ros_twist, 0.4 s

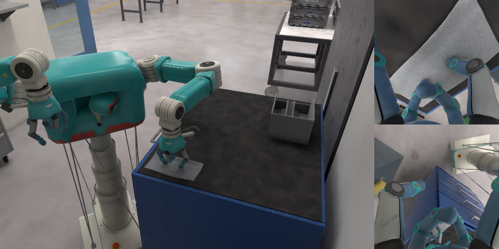R 438 -159 187, 0 -1 -100, -57 82 -1, 52, tips 0 -31 123, 97 0 107, 0 34 123, 17 0 79. L 509 178 16, 0 2 -100, 73 68 1, 40, tips 0 27 123, 100 0 105, 0 -27 123, 18 0 80. Camera 1213 -86 673, -76 34 -55, 41 91 0

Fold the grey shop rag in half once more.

right_twist: {linear: {x: 0.000, y: 0.000, z: 0.000}, angular: {x: 0.00, y: 0.00, z: 0.00}}
right_gripper: {position: 0.052}
right_thumb: {thumb_x: 0.000, thumb_y: 0.000, thumb_z: 0.000}
right_index: {index_x: 0.000, index_y: 0.000, index_z: 0.000}
right_middle: {middle_x: 0.000, middle_y: 0.000, middle_z: 0.000}
right_ring: {ring_x: 0.000, ring_y: 0.000, ring_z: 0.000}
left_twist: {linear: {x: -0.002, y: -0.001, z: -0.015}, angular: {x: 0.00, y: 0.00, z: 0.00}}
left_gripper: {position: 0.040}
left_thumb: {thumb_x: 0.000, thumb_y: 0.000, thumb_z: 0.000}
left_index: {index_x: 0.000, index_y: 0.000, index_z: 0.000}
left_middle: {middle_x: 0.000, middle_y: 0.000, middle_z: 0.000}
left_ring: {ring_x: 0.000, ring_y: 0.000, ring_z: 0.000}
